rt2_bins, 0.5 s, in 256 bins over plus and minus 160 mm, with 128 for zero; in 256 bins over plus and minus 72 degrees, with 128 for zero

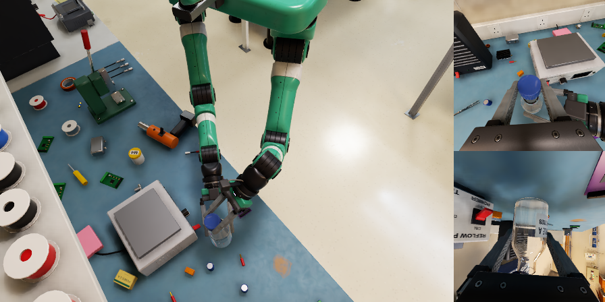R 518 264 69, 68 60 -42, -66 75 0, 69. L 531 260 171, 67 -32 -66, -43 -90 0, 45. Base. Camera 722 528 1020, -41 -37 -84, -57 82 -8

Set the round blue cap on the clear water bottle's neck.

0 128 128 128 128 128 128 65 124 130 116 130 131 132 142 128 128 128
